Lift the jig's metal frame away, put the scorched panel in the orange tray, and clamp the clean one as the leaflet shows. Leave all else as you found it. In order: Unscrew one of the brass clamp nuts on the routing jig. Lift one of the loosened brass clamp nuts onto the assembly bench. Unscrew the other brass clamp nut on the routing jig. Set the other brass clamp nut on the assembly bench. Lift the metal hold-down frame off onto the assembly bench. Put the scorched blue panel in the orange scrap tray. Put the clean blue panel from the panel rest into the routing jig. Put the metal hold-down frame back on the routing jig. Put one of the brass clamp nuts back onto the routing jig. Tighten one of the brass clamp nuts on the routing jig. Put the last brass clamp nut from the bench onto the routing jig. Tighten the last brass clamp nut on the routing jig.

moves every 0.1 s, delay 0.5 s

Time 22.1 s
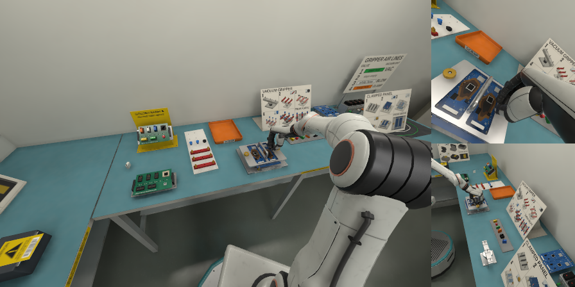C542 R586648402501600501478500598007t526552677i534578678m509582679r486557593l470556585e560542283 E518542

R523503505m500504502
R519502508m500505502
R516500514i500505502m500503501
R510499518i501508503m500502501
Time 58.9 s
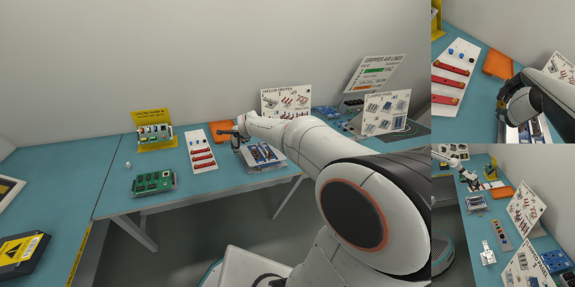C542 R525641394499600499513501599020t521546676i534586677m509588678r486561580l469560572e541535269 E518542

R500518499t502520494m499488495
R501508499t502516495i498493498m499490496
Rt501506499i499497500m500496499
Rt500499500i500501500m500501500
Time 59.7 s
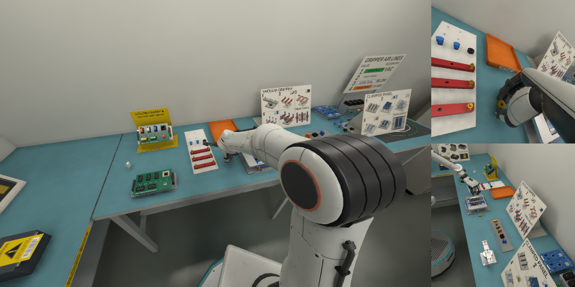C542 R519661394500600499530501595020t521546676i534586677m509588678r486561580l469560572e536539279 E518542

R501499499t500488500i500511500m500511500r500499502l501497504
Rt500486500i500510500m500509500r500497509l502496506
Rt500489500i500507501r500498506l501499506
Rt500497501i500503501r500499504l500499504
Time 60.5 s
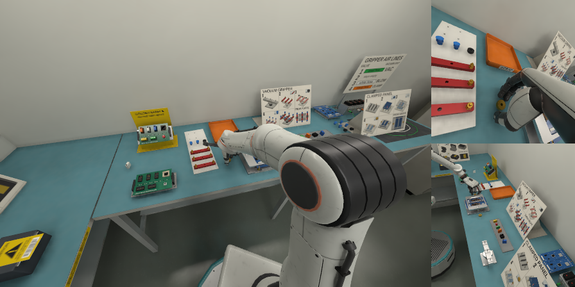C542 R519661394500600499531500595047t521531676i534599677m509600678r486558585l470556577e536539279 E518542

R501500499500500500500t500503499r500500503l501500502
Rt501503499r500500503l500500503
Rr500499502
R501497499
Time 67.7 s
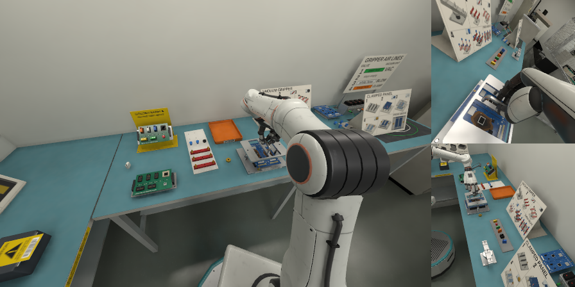C542 R568631400499600499598501522005t522554676i534580678m508581677r486561580l469559572e542542288 E518542

R554499503
R553498503t504533486i497483493m499485493
R552497503
R551497503t504534485i497482493m499485492
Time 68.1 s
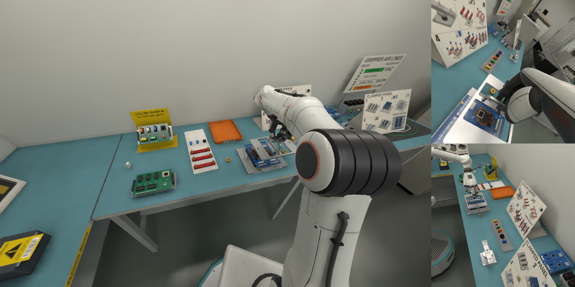C542 R588628401499600499598502522005t521554676i533580678m508581677r486561580l469559572e548543288 E518542

R553497502
R554497502
R554499502t504533486
R551503503
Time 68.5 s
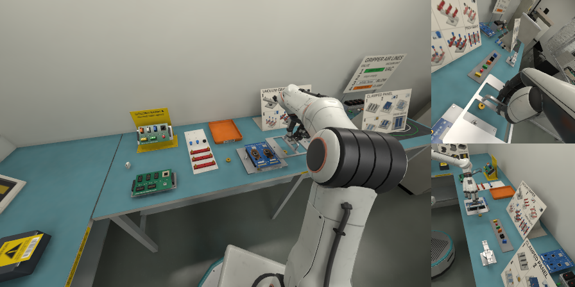C542 R611628403498600499598502522005t522554676i532580677m509581677r486561580l469559572e556546292 E518542

R545509503
R530520502
R516529500
R506530499t503532486i498483493m498486493
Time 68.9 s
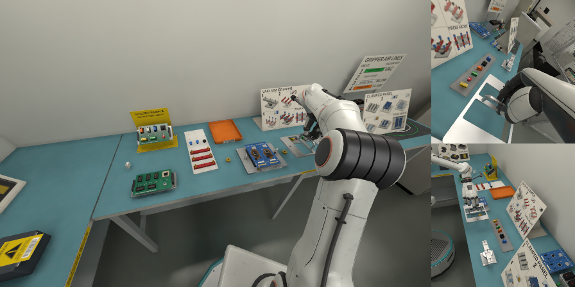C542 R634628404498600499598502522005t522554676i532581678m510581677r486561580l469559572e565552298 E518542

R501527498
R499525498
R499524499
R499515499
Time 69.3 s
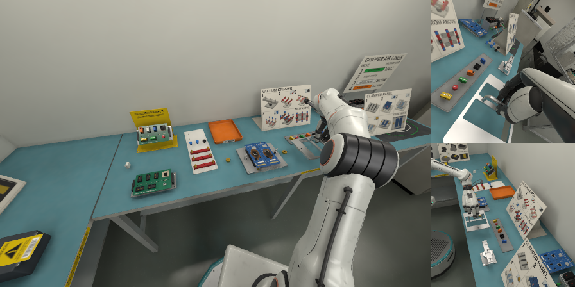C542 R648637405498600499598502522005t522554676i532580678m510581677r486561580l469559572e572558302 E518542

R499508498t503525491i497487495m499489495
R499501499t501509497i499496498m500496498
Rt500499500i500501500m500501500
Rt500499500m500501500
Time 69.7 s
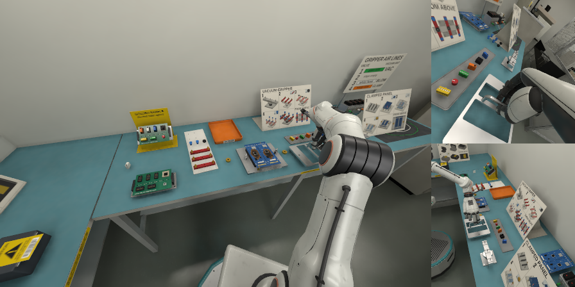C542 R649650405499600499598501522005t521554676i534580677m509581677r486561580l469559572e573560304 E518542

Rt500498500i500502500m500502500
Rt500498500i500502500m500502500
Rt500493500i500506500m500506500r500499502l500499502
Rt500491500i500509500m500509500r500500505
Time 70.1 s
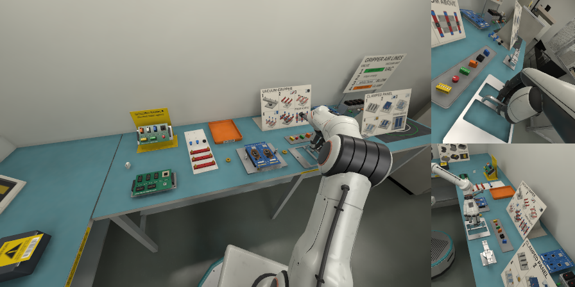C542 R649652405499600500598501522007t521553676i533581677m509582677r486561580l469559572e573560304 E518542

Ri500507500m500506500r500498505l501497507
Rr500495506l501498505
Rm500500501r500497508l502497505
Rl501499506
Rr500501505
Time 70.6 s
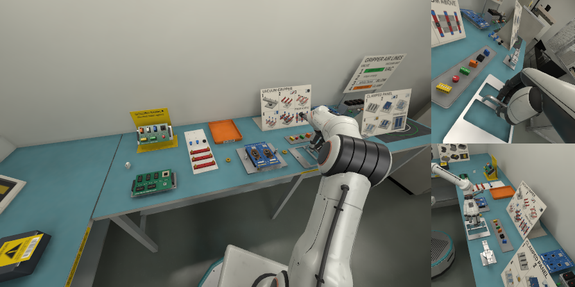C542 R649652405499600499598501522017t521548676i533586678m509587677r486560581l469559573e573560304 E518542

Rr500500503
Rr500500502l500500502
R500496499
R498484498500501500500
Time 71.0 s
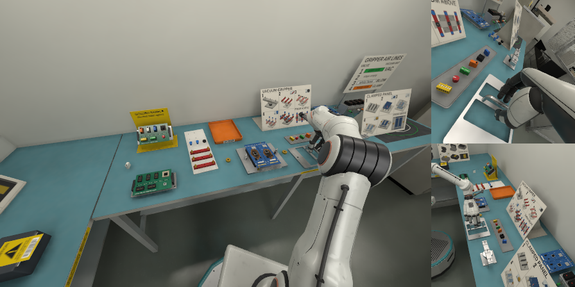C542 R649652405499600499598501522028t521542676i533591678m509591678r486556589l470555580e573560304 E518542

R495472496500503501500i500499500m500499500
R486474491501507503500t501504499m500498499r500500499l501501499
R478485485501512505500t500501500m500498500r499500500l501500500
R473493482500515506500t501505499i500499500m500497499r500500499l500500499
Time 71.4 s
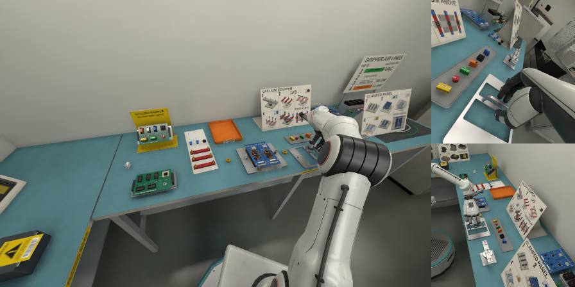C542 R649652405499600499598501522028t521542676i533591678m509591678r486557594l470555585e573560304 E518542

R471494481500517507500t501513497i499494499m500493498r500501496l500501497
R471494480500517508500t500498500i500501500m501500500r500500501l500500501
R472494480500516508500t500507498i500496499m500496499r500500499l501500499
R471494481500517508500t499494503i501501501m500502502r500500503l501499502
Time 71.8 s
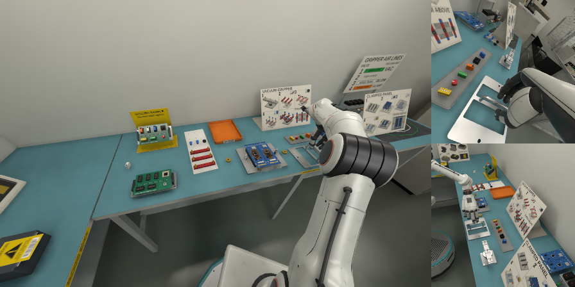C542 R643643402495600501599504511025t521544676i533590678m509590677r486557593l470556584e570556301 E518542

R471494481500517508500t500501500i500499500m500499500r500500499l501500500
R471495480500517508500t501513496i499493498m500493497r500501497l500501498
R471496480500516508500t500500501i500497500m500499500r500500501l500500501
R472498482501516508500t500504500i500498500m500498500r499500500l501500500
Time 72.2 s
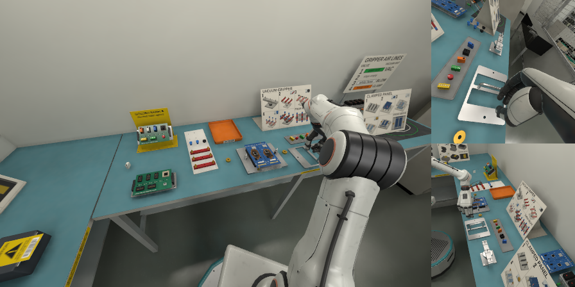C542 R630640394486599506598515486018t522548675i533589677m509586677r486557593l470555584e566551297 E518542

R473500483502516508500t499491504i501504502m500504503r500499503l500499502
R473502482503515508500t500496501i500501501m500502501r500500501l500500501
R474503483505515508500
R475504483506516507500t500498500i500499500
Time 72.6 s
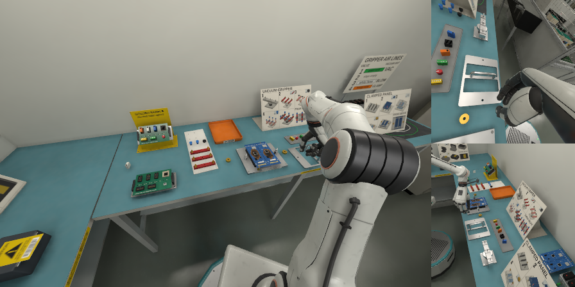C542 R617638387478597513589526462004t522557673i533583676m509581675r486558591l470556583e562547292 E518542

R476505483506515507500
R476506484506515507500
R477506484507515507500
R477507484508515507500
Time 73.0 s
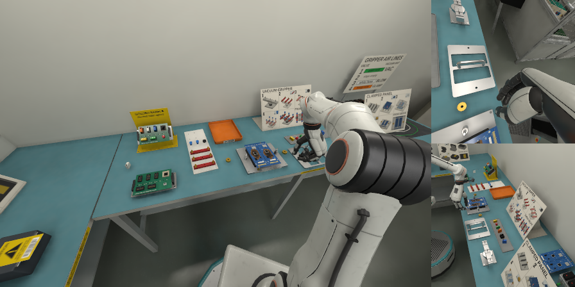C542 R605638381472593526574538444015t521549676i533585678m509585678r486557594l469555585e559542285 E518542

R476507484508515506500
R476507486507514506500
R476508486507514507500
R477508485507515507500
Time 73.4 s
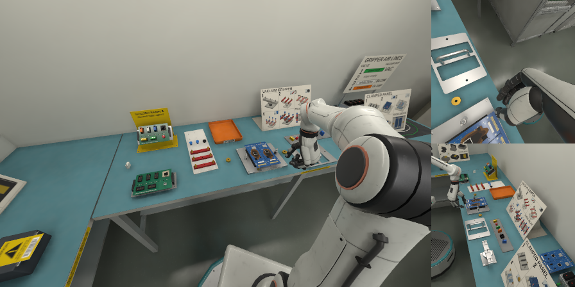C542 R594641376472586542555551434016t521548676i534585678m509585678r486557594l469555585e555538275 E518542

R478508485507514506500
R481510490507512505500
R485513497507509505500
R490516503506504504500
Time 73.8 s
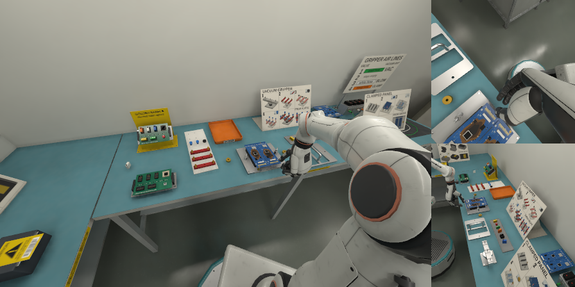C542 R584644371476577559534563430016t521548676i534585678m509585678r486557594l469555585e551534264 E518542

R496517506505501502500
R499513505
R499508503502499501500
R499504501
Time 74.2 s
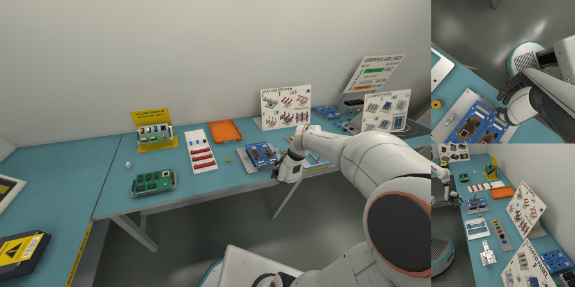C542 R576648369483568571516573434016t521548676i534585678m509585678r486557594l469555585e548533257 E518542

hold
hold
hold
R500500504
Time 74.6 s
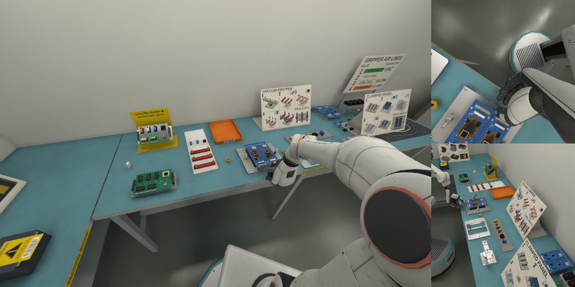C542 R575654371483564575513577438016t521548676i534585678m509585678r486557594l469555585e548533259 E518542

R499500510
R497500514
R496499516
R495499516
R496499514
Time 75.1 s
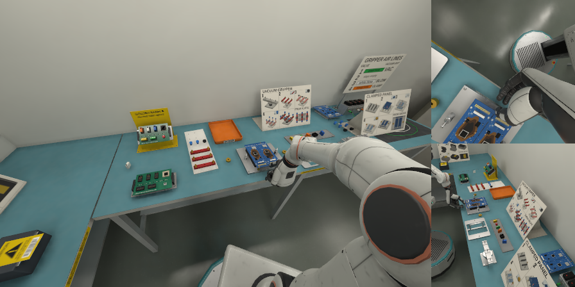C542 R574654372482564575513577438016t521548676i534585678m509585678r486557594l469555585e549533260 E518542

R498500507
hold
Rm500503502
Rt500505500i500495500m500498501
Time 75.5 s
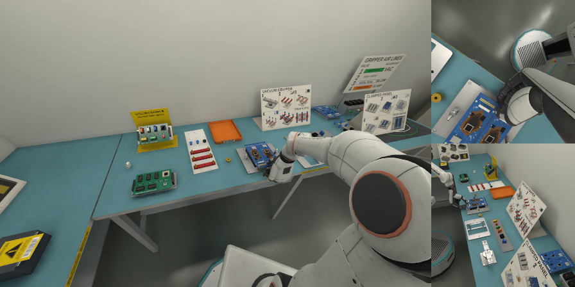C542 R573654379482564575514577438016t521548676i534585678m509585677r486557594l469555585e550534265 E518542

hold
Ri500495500m500497501
R500500500t500499500i500495500m500497501
Rt500499500i500495500m500496501
Ri500497500m500495500
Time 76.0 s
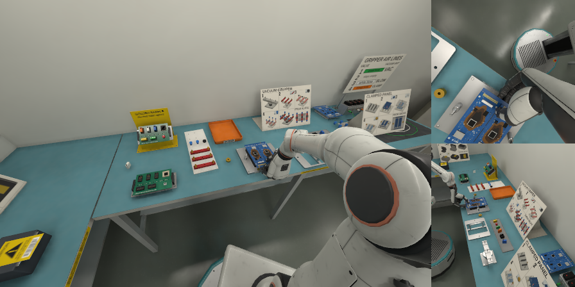C542 R572654381482564575514577437015t521548676i534585678m509583677r486557594l469555585e550535267 E518542

Rt500506499i499496499m500498499
Rt502520493i498490496m499493495r500500497l501501497
Rt504533487i496484493m499487492r500500496l501501496
Rt504535484i496482492m499485491r500500496
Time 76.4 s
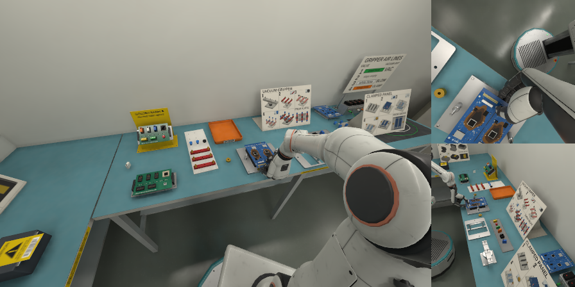C542 R572654381482564575514577438007t521551677i534579678m509579678r486557594l469555585e550535267 E518542

Rt504534485m499485492r500500496l501501496
Ri496483493r500500496
Rt504533486r500501496l501501497
R501499498501500500500m499485492r500501496l500501497
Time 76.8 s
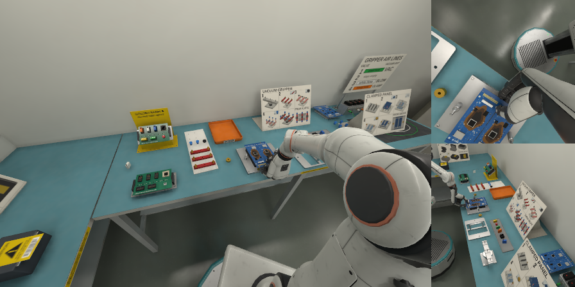C542 R572654381482563575513577438001t521554676i534576678m508576677r486557591l470556582e550535267 E518542

R501497498504500501500
R501496498508500502500r500501496l500501497
R501495498511500503500
R500494498512500503500r499501497l500501497
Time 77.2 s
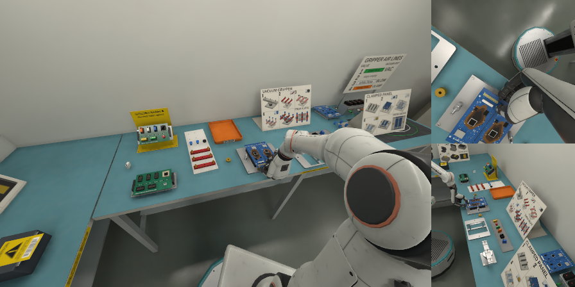C542 R572654381482563576513578439000t521555675i533576678m508575677r486557587l470557578e550534267 E518542

R500493498513500503500i497486494r499501497
R500492499514500503500
R501493499514500503500r500502498l500500499
R501493500513499503500
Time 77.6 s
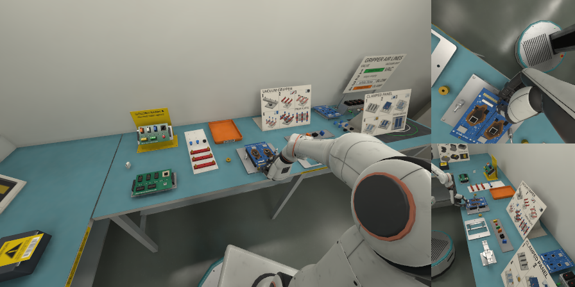C542 R572652381480552583510585449000t521556675i533573677m509575676r486559582l470559575e549533262 E518542

R501493500513499503500
R500492501513500503500
R501485500512501503500m498488494
R501469499508500502500
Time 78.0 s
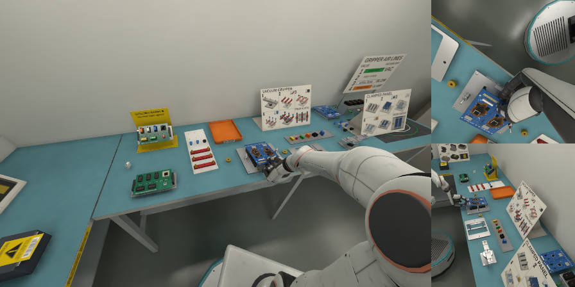C542 R572648382478533592506594468000t521556675i533573677m509573676r486560580l469559573e548533257 E518542

R501457497505500501500
R501455497504500501500
R500458499504499501500
R500462500504499501500m500489495
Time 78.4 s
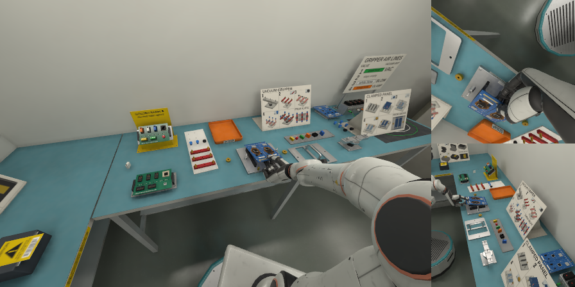C542 R572643382477515596502599486000t521556675i533573677m509573675r486561579l469559572e548532254 E518542

R501470499503500500500
R501479500503500500500
R501487500
R501494500
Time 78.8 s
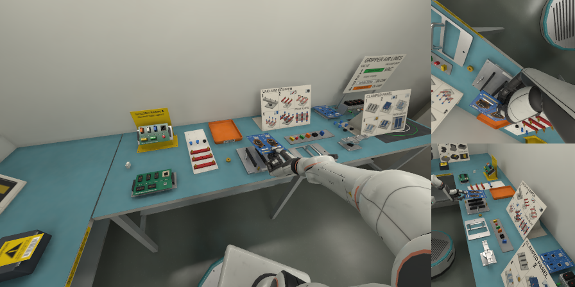C542 R572625381477508597501600492000t521556675i533573677m508573675r486561579l469559572e542532242 E518542

hold
R500499500
hold
Rt504533485m499490495
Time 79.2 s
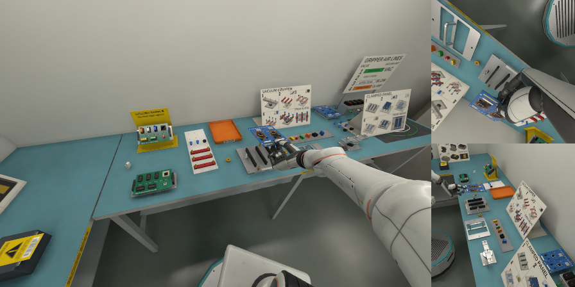C542 R573615381477505597500600495000t521556675i533573677m508573676r486561579l469559572e540533238 E518542

hold
B503503500
B511510500
B523521500
B531528500
B531528500
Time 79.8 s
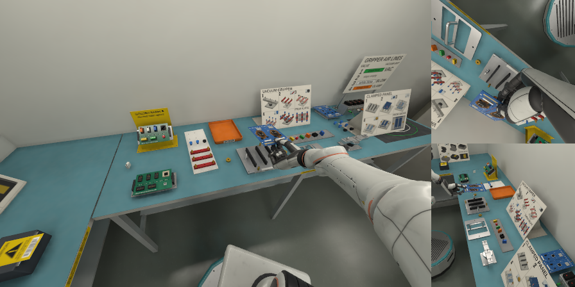C542 R573615381477505597500600495000t521556675i533573677m508573676r486561579l469559572e540533237 E518542

B525523499
B513513499
R501498497
hold
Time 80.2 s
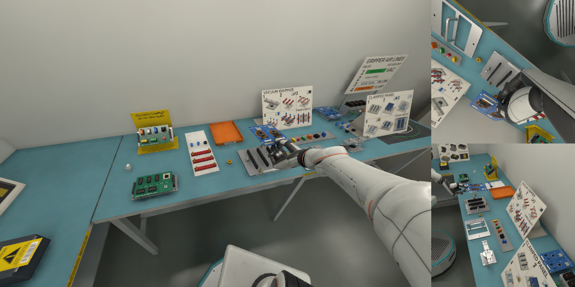C542 R573615381477505597500600495000t521556675i533573677m508573676r486561579l469559572e538533240 E518542

hold
hold
hold
hold
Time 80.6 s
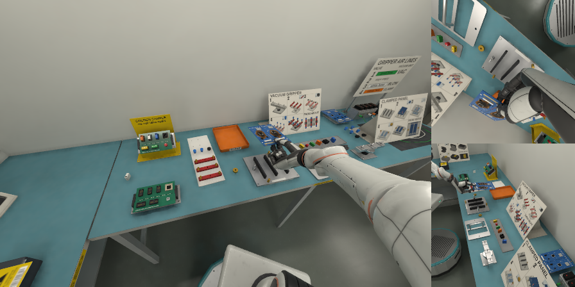C542 R573615381477505597501600495000t521556675i533573677m508573676r486561579l469559572e540532236 E518542

R484500517t503533485m500491496
R468500535
R462501541
R463500539
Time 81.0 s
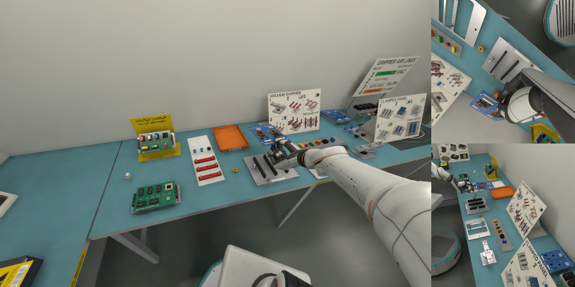C542 R573615381477505597500600495000t521556675i533573677m508573676r486561579l469559572e540533237 E518542

R464500538
R465501538
R464504539499499500500
R466507537497499499500
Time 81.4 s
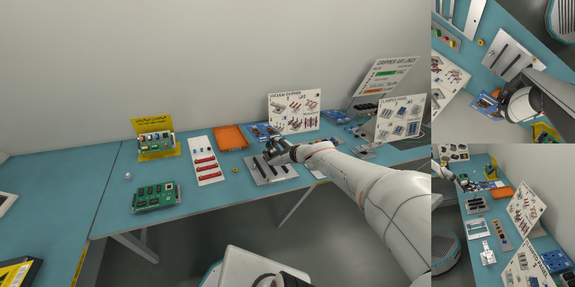C542 R564615391477505597501600495000t521556675i533573677m508573676r486561579l469559572e543532244 E518542

R467511536495499499500
R467514534494499499500
R471515530494499499500
R477513524495499499500
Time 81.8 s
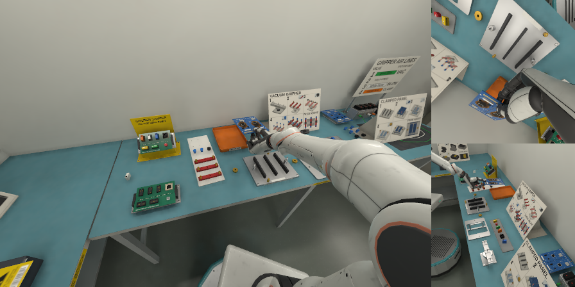C542 R548616409477505597501600495000t521556675i533573677m508573676r486561579l469559572e546533258 E518542

R484509517496499499500
R490505511
R495501505499500500500
R499500501
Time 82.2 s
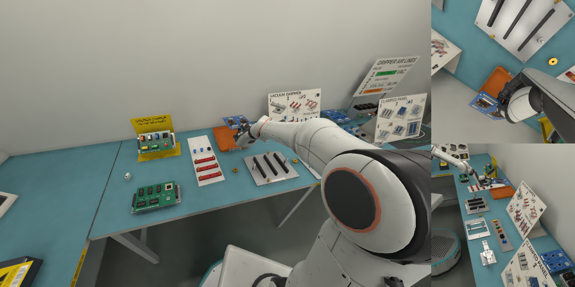C542 R534623425476514596503599486000t521556675i533573677m508573676r486561579l469559572e544537275 E518542

hold
hold
hold
hold
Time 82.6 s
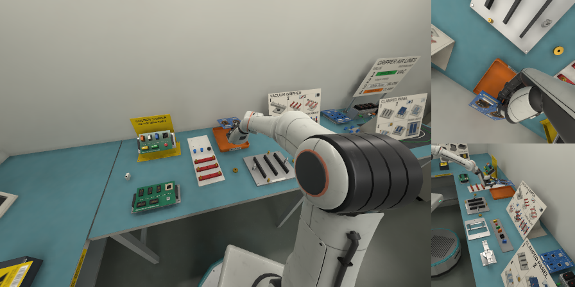C542 R527627432476519595504598481000t521556675i533573677m508573676r486561579l469559572e542540282 E518542

hold
hold
R501498498
hold
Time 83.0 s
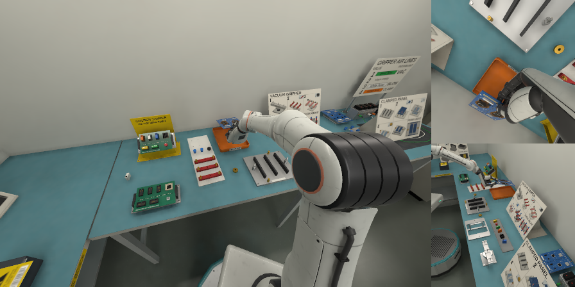C542 R527627433476520595504598480000t521556675i533573677m508573676r486561579l469559572e542540283 E518542

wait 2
R499507505497500499500
R498516511494500498500m499491496
R498521513493500498500
R499519510492500498500
R500517500490500498500
R502516490488500497500
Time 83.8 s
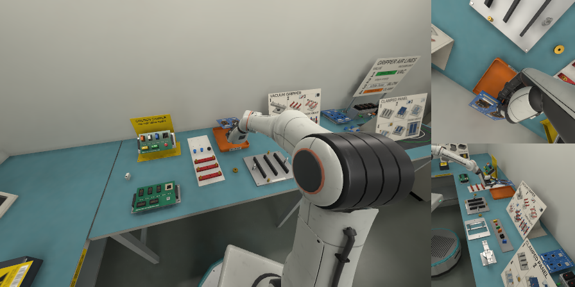C542 R527629434476522595505598479000t521556675i533573677m508573676r486561579l469559572e542541284 E518542

R502515489487500497500
R501514493486500496500
R501513497485500496500
R501511498484501496500
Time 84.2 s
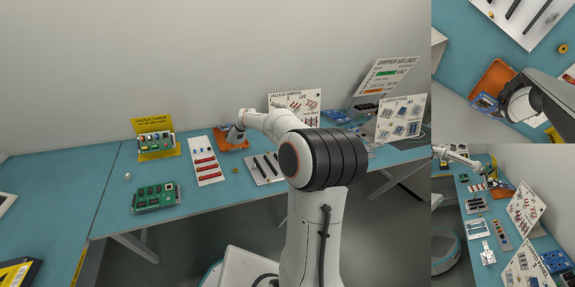C542 R527639437477536591508593465000t521556675i533573677m508573676r486561579l469559572e541546293 E518542

R501510500485501496500
R500509501485500496500
R499508503485500496500
R499506504486500496500t502524490i497488495m500491496
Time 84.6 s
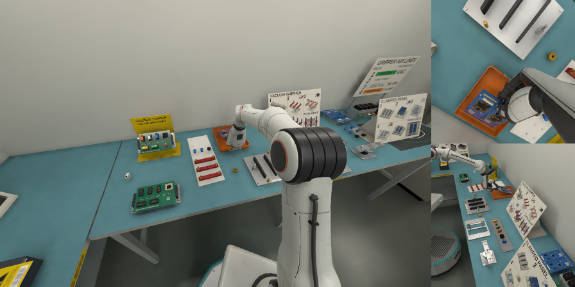C542 R527647434479556580513583446000t521557675i533573677m508574677r486561579l469559572e540551301 E518542

R499502506489500496500t501508497i499495498m500496498
R499497506490500497500t500499500i500499499m500499499
R498497506491500497500t500498500i499498499m499500499
R498500505492500497500t500498500i499498499m500500499
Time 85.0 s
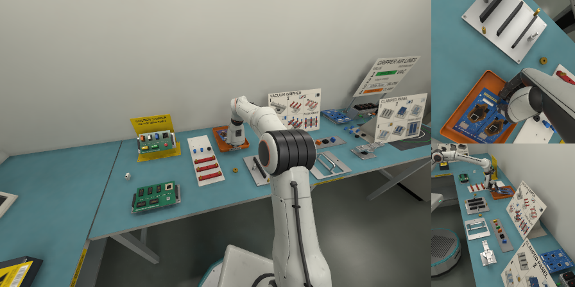C542 R527652434483574565517568428000t521558675i534575678m508576678r486561579l469559572e538562313 E518542

R499501500495501498500t500498500i499499499m500501499
R501500493t500494501i499503499m500506499r500499502l500499502
R502497489500500500500t501485501i500512499m500513499r500496504
R503495488t501478502i499518499m501521499r500497509l501497507
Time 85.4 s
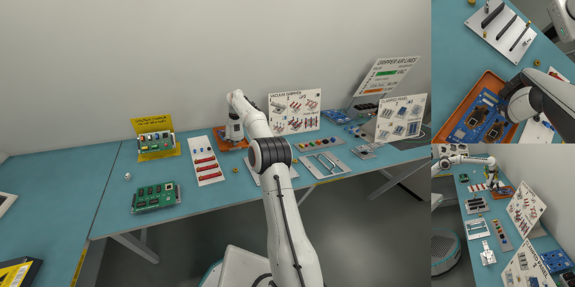C542 R527651436486584553520555419002t521556675i535580679m508578678r486561579l469559572e536579324 E518542

R503493489t501485501i499516499m501513500r500499506l501499504
R502492489t500495501i500506500m501506501r500500504l501498508
R502494491m500501501r500500503l501499506
R501496495i500498501m500500501
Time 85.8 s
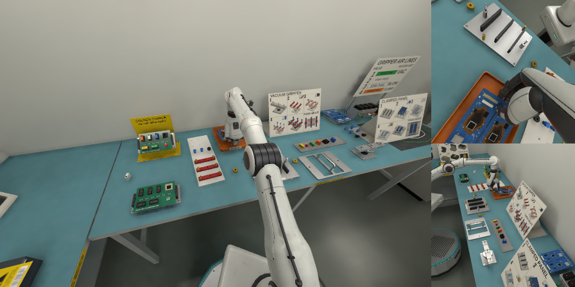C542 R527652434488586550520551416014t521549675i534584678m508584677r486559581l468558574e536582325 E518542

Rm500499500r500500503
Ri500499500r500500503l501500501
Rt500501500i500499500r500500504
R502487492499498499500m500499500
